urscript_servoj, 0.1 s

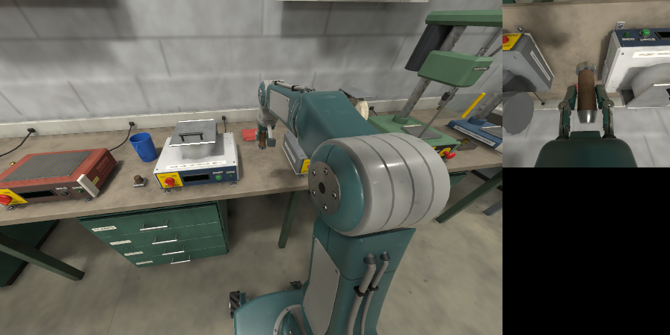R joints -2 11 89 0 57 0, 568 22 285, 39 2 -92, -4 100 1, 28. Base. Head -8 42. Camera 25 143 630, 74 -10 -67, -14 -99 0
servoj([-0.0361, 0.2007, 1.5483, 0.0077, 0.9906, -0.0026])
rq_move(153)
set_base([0.000, 0.000, 0.0000])
set_head([-0.1397, 0.7329])

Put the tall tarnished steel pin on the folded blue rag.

servoj([-0.0232, 0.0764, 1.6097, 0.0099, 1.0682, -0.0048])
rq_move(255)
set_base([0.000, 0.000, 0.0003])
